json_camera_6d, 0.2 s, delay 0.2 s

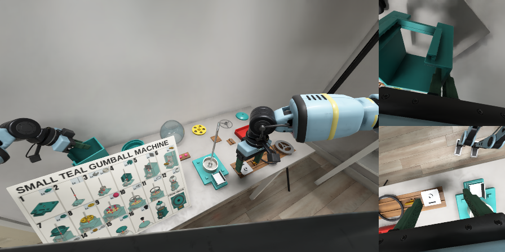R 234 153 506, 6 82 57, -91 28 -30, 86. L -482 93 589, 32 39 87, -77 -43 48, 5. Base. Camera 576, 0 -74 -67
{"right": {"position": [0.234, 0.153, 0.506], "rotation": [0.406, 0.505, -0.762, -0.912, 0.277, -0.303], "gripper": 0.086}, "left": {"position": [-0.482, 0.093, 0.589], "rotation": [-0.559, 0.814, -0.159, -0.766, -0.433, 0.476], "gripper": 0.005}, "base": [0.000, 0.000, 0.000]}

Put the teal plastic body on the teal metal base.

{"right": {"position": [0.235, 0.154, 0.506], "rotation": [0.406, 0.505, -0.762, -0.912, 0.276, -0.303], "gripper": 0.086}, "left": {"position": [-0.478, 0.042, 0.533], "rotation": [-0.556, 0.815, -0.161, -0.767, -0.429, 0.478], "gripper": 0.000}, "base": [0.000, 0.000, 0.000]}
